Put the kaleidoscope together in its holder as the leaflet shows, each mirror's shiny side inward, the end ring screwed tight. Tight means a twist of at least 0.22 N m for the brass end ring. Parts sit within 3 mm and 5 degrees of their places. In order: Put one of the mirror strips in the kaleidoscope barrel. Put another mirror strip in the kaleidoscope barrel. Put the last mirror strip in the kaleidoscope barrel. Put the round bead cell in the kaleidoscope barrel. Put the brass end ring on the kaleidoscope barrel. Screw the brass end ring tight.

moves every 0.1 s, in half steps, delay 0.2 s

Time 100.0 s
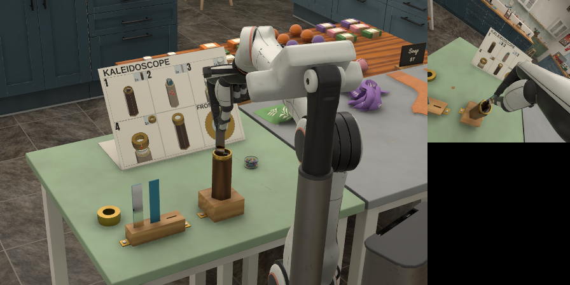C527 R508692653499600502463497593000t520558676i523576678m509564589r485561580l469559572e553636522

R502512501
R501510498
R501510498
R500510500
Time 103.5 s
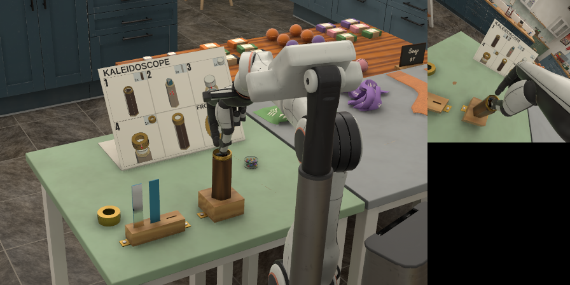C527 R508706654499600502463497593004t521548676i523585678m509562598r486557587l469556579e553636522

Rm500500503r500500503l501500503
Rm500500503r500500503
Rm500500503r500500503l500500502
R501498498l500500501
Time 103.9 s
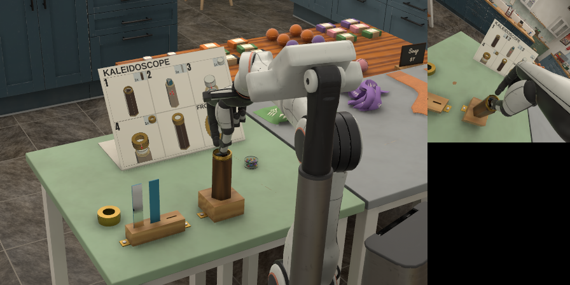C527 R508706654499600502463497593005t521547677i523585678m509563602r486558592l470555583e553636522

R501490498m500499502
R497482495
R492474491
R484474486i499501500
R473476480
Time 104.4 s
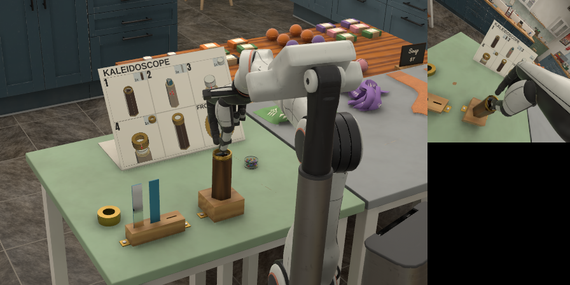C527 R508704653499600503463497593005t521547677i523585678m509562605r486558594l470555585e554636521

R465480473t500497500i499504500
R462482470
R462486468t501497500
R462492468
